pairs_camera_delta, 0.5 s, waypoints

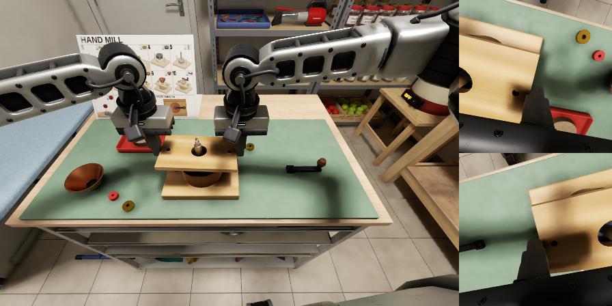R 27 -6 458, 2 65 76, -100 1 2, 0. L -184 -7 457, -2 66 75, -100 -1 -2, 0. Base. Head -8 49. Camera 474, 0 -65 -76

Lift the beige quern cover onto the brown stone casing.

R: position x=-7 y=+3 z=+2 rotation rx=+0.1 ry=-1.3 rz=+0.8 | L: position x=+7 y=+4 z=+4 rotation rx=+0.1 ry=+1.2 rz=-0.5 | head pan=+0.1 tilt=+0.0
